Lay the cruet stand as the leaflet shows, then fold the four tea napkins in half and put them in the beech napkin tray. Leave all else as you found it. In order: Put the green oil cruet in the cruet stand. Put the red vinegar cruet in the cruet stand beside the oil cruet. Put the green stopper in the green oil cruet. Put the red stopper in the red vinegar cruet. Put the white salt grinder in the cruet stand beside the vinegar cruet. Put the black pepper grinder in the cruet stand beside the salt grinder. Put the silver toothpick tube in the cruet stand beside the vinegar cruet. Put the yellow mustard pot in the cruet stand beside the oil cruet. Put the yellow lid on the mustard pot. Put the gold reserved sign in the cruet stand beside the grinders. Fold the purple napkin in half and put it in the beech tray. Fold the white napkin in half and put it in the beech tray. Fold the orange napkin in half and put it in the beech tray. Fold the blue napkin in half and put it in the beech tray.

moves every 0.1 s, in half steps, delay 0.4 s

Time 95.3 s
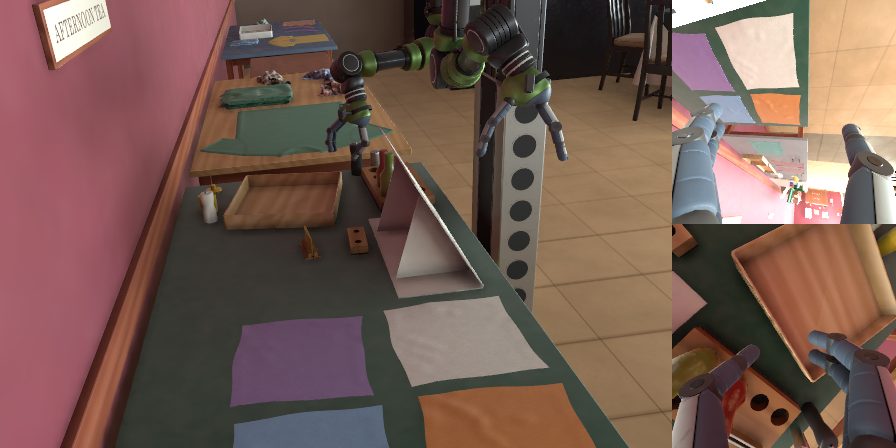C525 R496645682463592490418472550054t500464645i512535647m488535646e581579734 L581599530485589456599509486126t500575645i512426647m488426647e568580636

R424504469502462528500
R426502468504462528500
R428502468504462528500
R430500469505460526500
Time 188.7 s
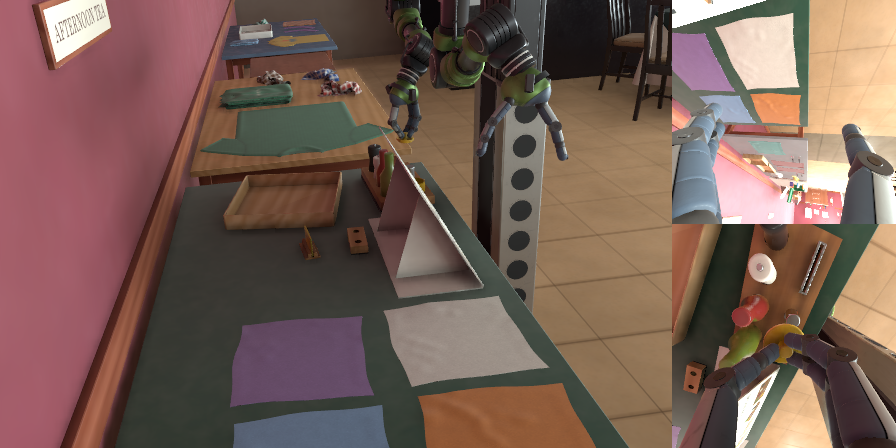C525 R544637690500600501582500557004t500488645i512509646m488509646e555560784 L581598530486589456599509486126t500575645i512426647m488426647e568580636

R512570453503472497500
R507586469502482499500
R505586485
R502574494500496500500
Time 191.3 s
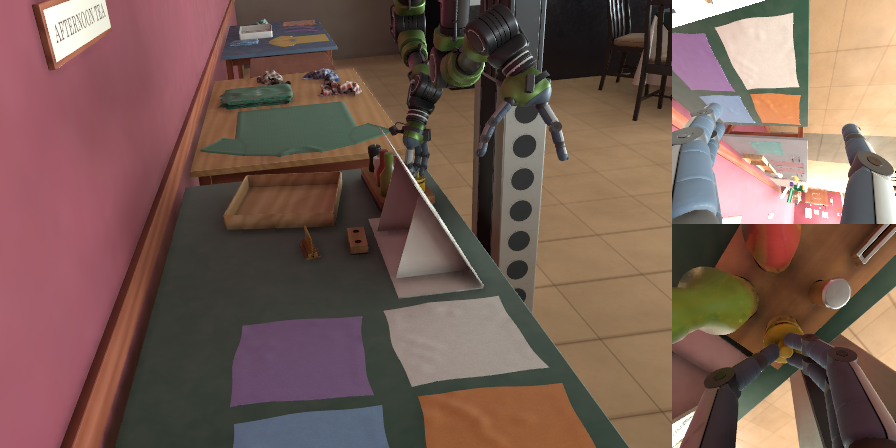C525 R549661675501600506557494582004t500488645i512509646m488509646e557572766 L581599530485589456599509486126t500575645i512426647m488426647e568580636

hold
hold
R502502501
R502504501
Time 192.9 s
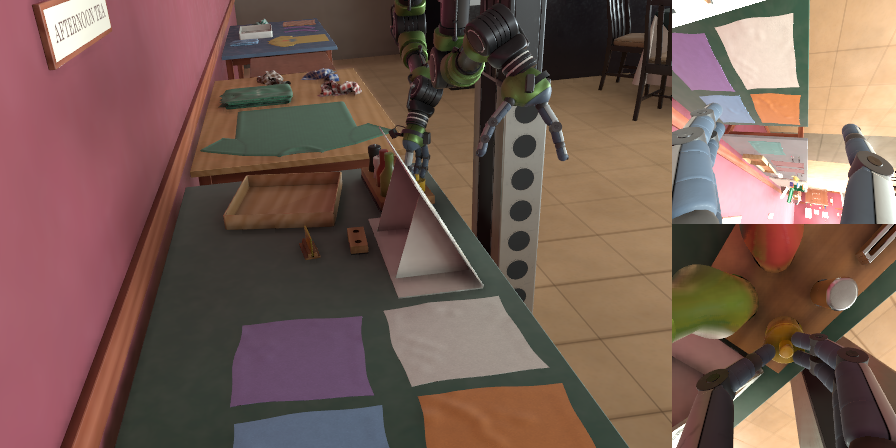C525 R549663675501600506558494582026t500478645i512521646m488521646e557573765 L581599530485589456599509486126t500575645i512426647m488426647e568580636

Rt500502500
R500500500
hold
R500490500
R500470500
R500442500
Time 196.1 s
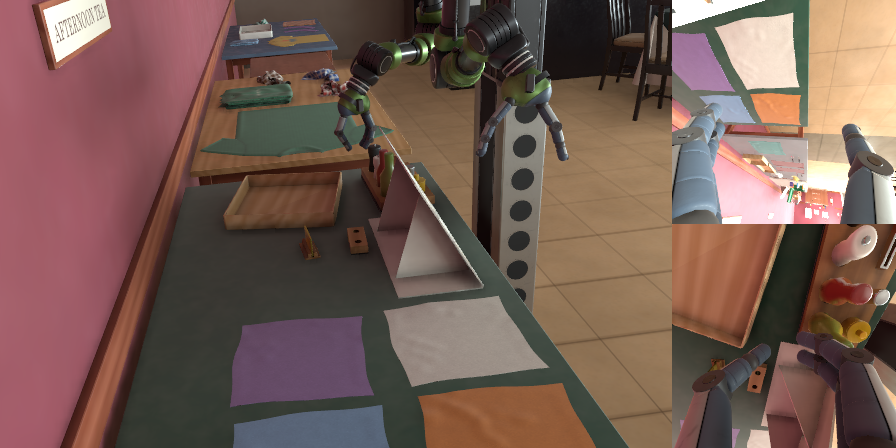C525 R503636666501600500593499537028t500477645i512522647m488522647e571580739 L581599530485589456599509486126t500575645i512426647m488426647e568580636

R431532415499512502500
R449538406
R464542397500504500500
R473544392
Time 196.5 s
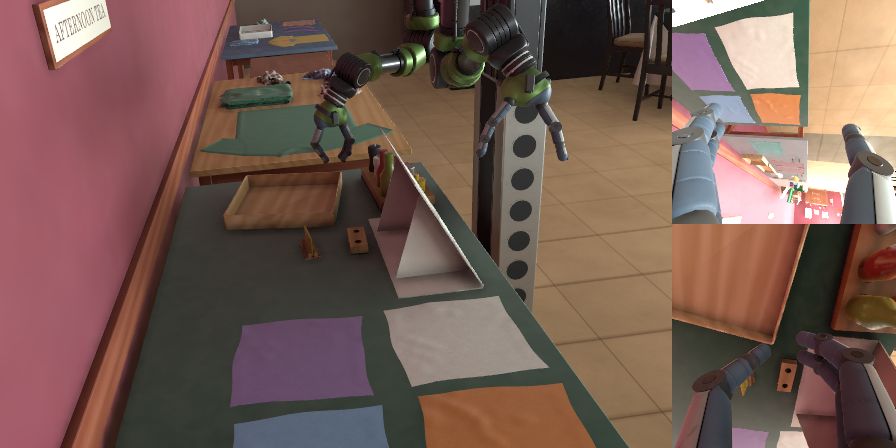C525 R490640656500600500596500528028t500477645i512522647m488522647e562583727 L581599529485589456599509486126t500575645i512426647m488426647e568580636

R478544389500502500500
R481546388499502502500
R481546388
R482546391
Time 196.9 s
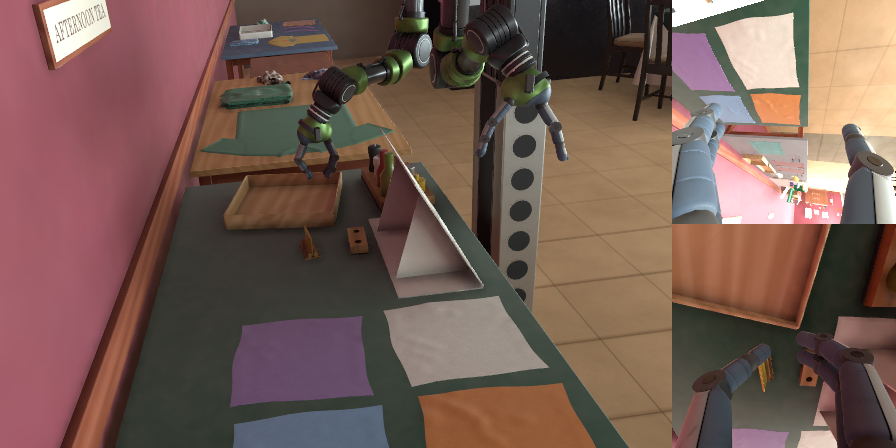C525 R479647640500600500597500523028t500477645i512522647m488522647e548581709 L580599529486589456599509486126t500575645i512426647m488426647e568580636

R482546392
R483538408
R488530428
R496518457
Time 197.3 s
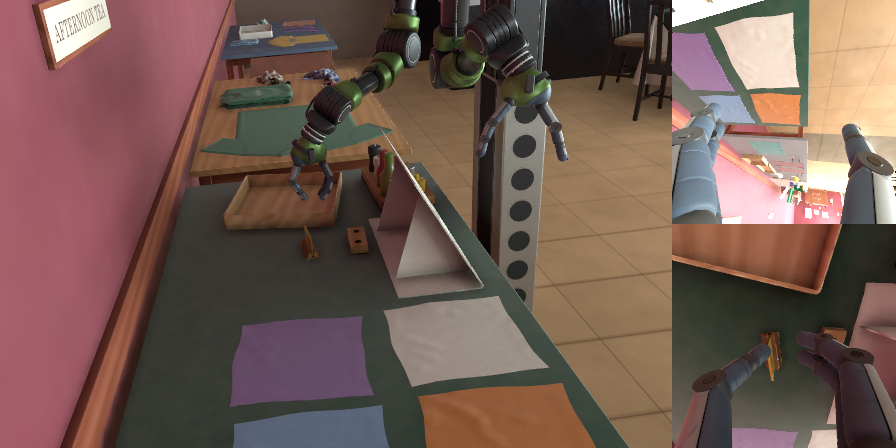C525 R476653624500600501598500522028t500477645i512522647m488522647e540578697 L580599529486589456599509486126t500575645i512426647m488426647e568580636

R499508481
hold
hold
hold
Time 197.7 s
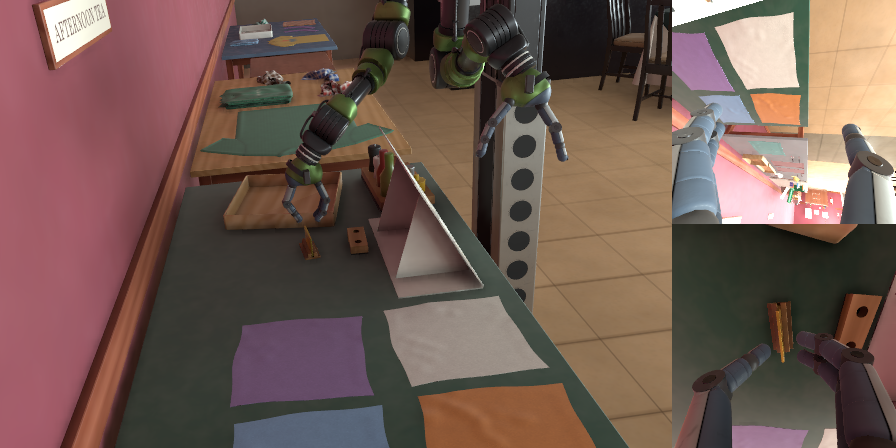C525 R473660608500600501598500521028t500477645i512522647m488522647e531567678 L580599529486589456599509486126t500575645i512426647m488426647e568580636

hold
hold
hold
R503498503
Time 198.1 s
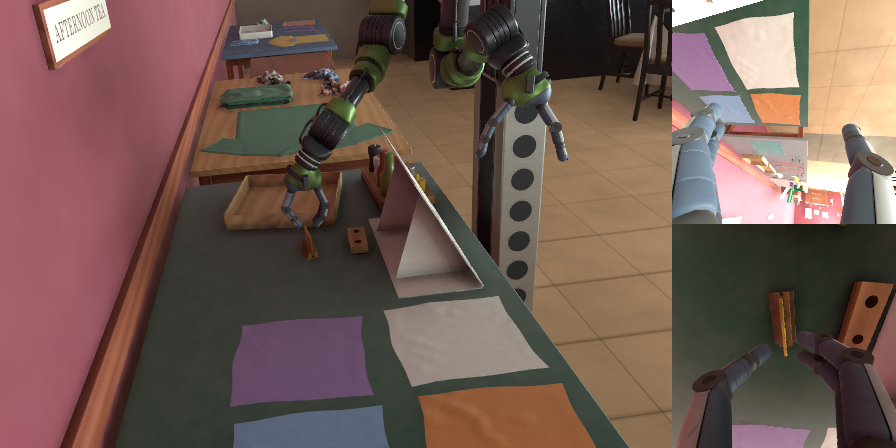C525 R473661605500600500598500522028t500477645i512522647m488522647e529564674 L581599529485589456599509486126t500575645i512426647m488426647e568580636

hold
hold
hold
hold
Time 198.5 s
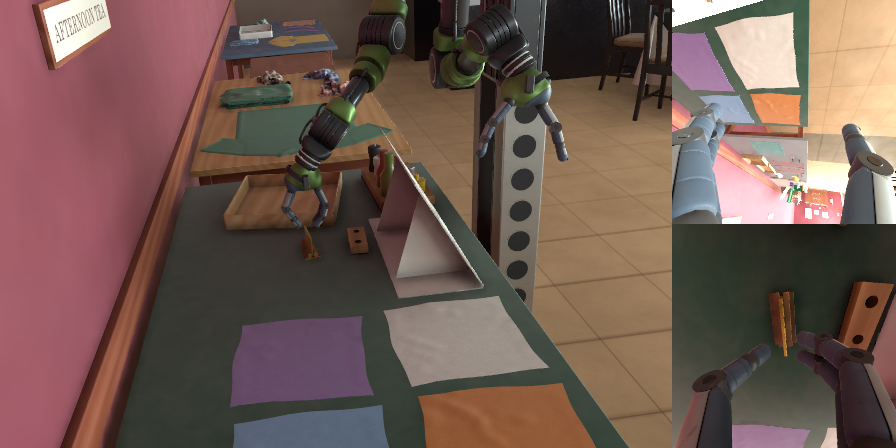C525 R473661605500600500598500522028t500477645i512522647m488522647e529564674 L580599529486589456599509486126t500575645i512426647m488426647e568580636

L501500502
R501508502e500512500 L501510502e502512499
R501524502e500528500 L501526502e502528499
R501544502e499542498 L503544503e502544501
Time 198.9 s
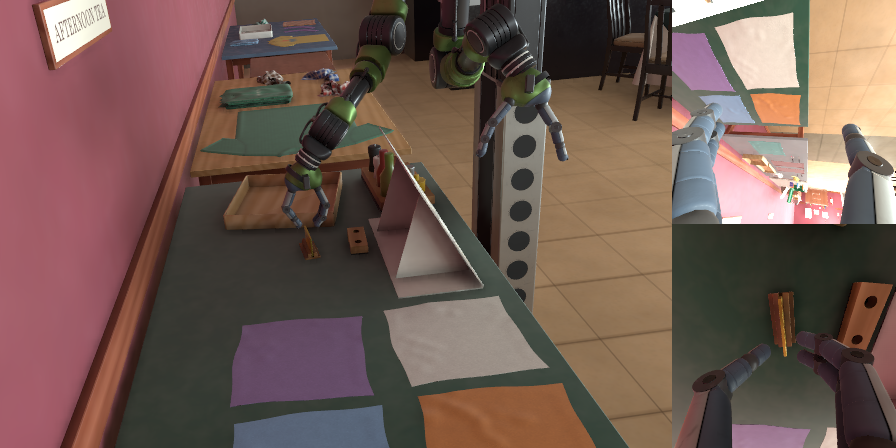C525 R473661605500600500598500522028t500477645i512522647m488522647e529564674 L580599529486589456599509486126t500575645i512426647m488426647e568580636

R501554502e497550497 L503552503e502554501
R501552502e500556500 L501552502e501556498
R502540501e501548502 L501540502e501548498
hold
hold
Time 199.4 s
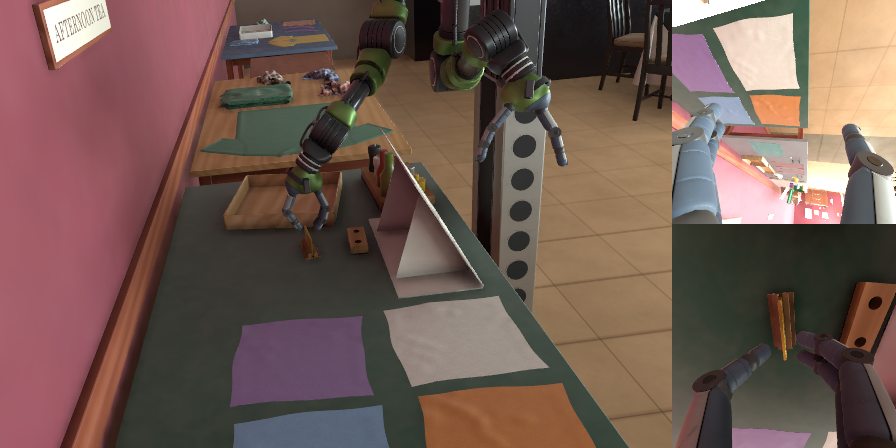C525 R473665605500600500598500522028t500477645i512522647m488522647e529568674 L580602529486589456599509486126t500575645i512426647m488426647e568583637

R501500502
hold
hold
Rt500505500i500495500m500494500
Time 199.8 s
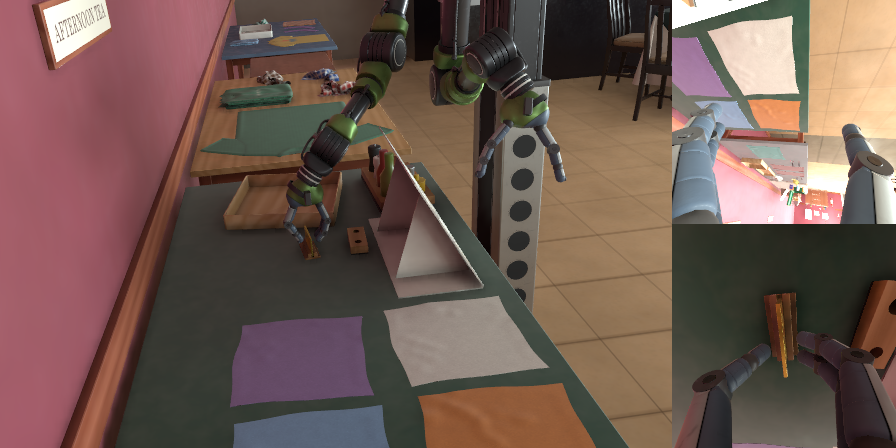C525 R473672605500600500598500522028t500477645i512522647m488522647e529575675 L580609529486589456599509486126t500575645i512426647m488426647e568591636

hold
Rt500505500i500495500m500494500
Rt500505500i500495500m500494499
Rt500505500i500495500m500494499
Rt500505500i500495500m500494500
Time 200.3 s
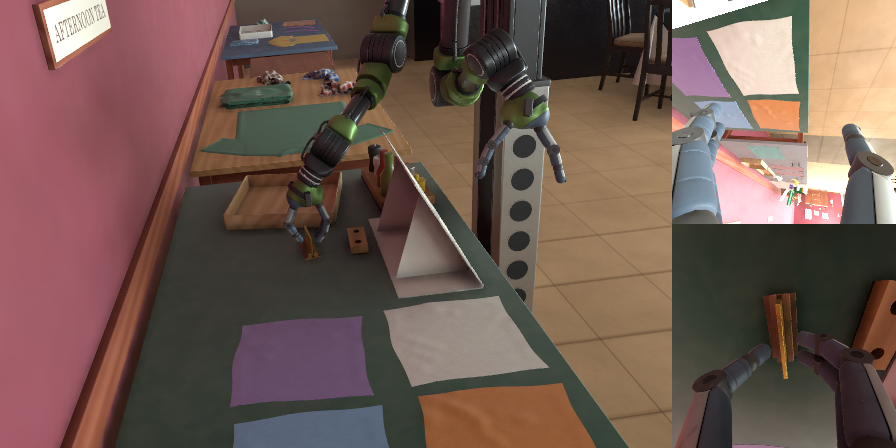C525 R473672605500600500598500522024t500479645i512520647m488519647e529576675 L580610529486589456599509486126t500575645i512426647m488426647e568591636

Rt500505500i500495500m500495500
Rt500505500i500495500m500495500
Rt500505500i500495500m500495500
Rt500505500i500494500m500495500
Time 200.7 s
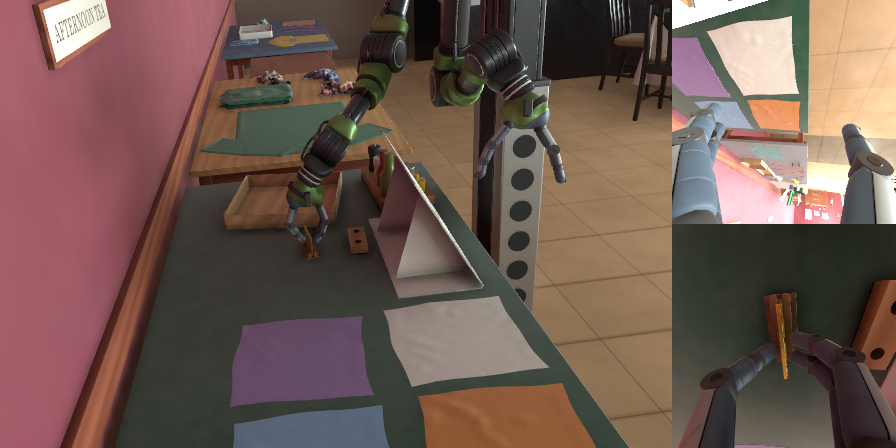C525 R473672605500600500598500522013t500484645i512515647m488513647e529576675 L580610529486589456599509486126t500575645i512426647m488426647e568591636

Rt500501499i500499499m500498499
Rt500506497i500496498m500495497
Rt500511494i500493496m500492495
Rt500513494i500491496m500490495
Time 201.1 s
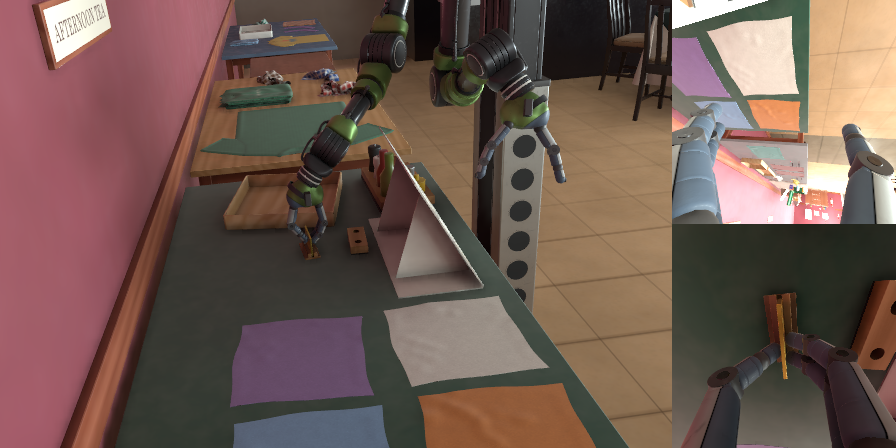C525 R473672605500600500598500522002t500490646i512509647m488508647e529576675 L580610529486589456599509486126t500575645i512426647m488426647e568591636

Ri500491496
hold
hold
hold
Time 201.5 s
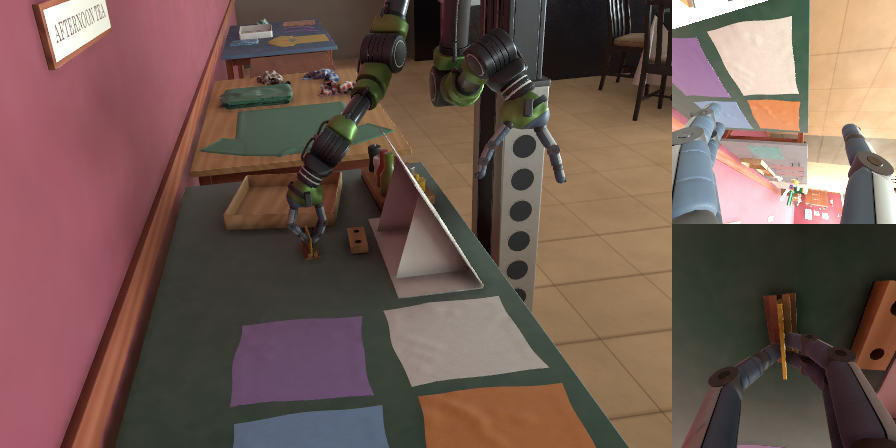C525 R473672605500600500598500522000t500491645i512508646m488507646e529576675 L580610529486589456599509486126t500575645i512426647m488426647e568591636

R501496502 L501496502
R501484502e499484498 L501484502e502486499
R501466502e499466498 L502466501e501468498
R501448502e500450500 L504450501e501452498
R501440502e500444500 L503442503e500444500
R503446503e499444498 L503448503e501446502
